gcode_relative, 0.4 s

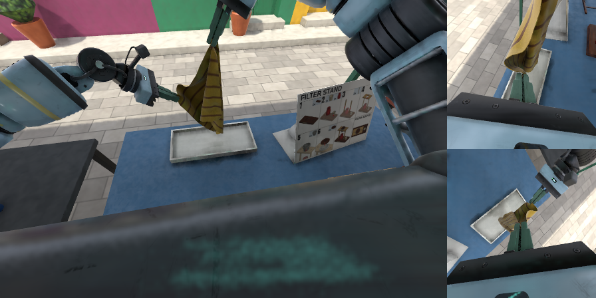R 573 -57 439, -4 47 -88, 41 82 41, 2. L 583 84 273, 23 -70 -67, -97 -18 -15, 2. Base. Camera 125 -12 597, 56 -9 -83, -16 -99 0

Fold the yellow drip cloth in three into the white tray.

T1 G91 G1 X8.7 Y-15.3 Z-6.7 A-6.6 B-7.3 C13.2 S0.3
T2 G91 G1 X7.1 Y6.9 Z22.0 A6.4 B-1.1 C0.4 S0.0
